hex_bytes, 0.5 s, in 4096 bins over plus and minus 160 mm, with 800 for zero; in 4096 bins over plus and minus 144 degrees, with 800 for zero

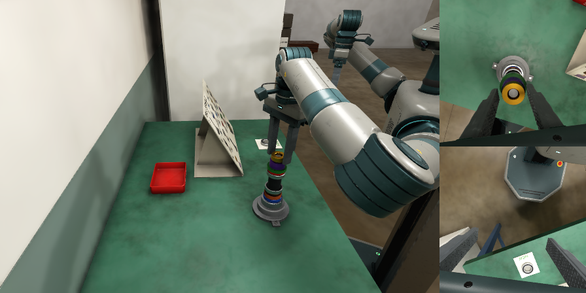R 477 343 1050, 0 100 0, -43 0 -90, 128. L 176 401 629, 0 100 0, -54 0 84, 52. Base. Camera 616, 1 51 86, 100 -1 0

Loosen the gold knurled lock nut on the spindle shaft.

8008008008008008000008017F98047FE7FBB65976800800800
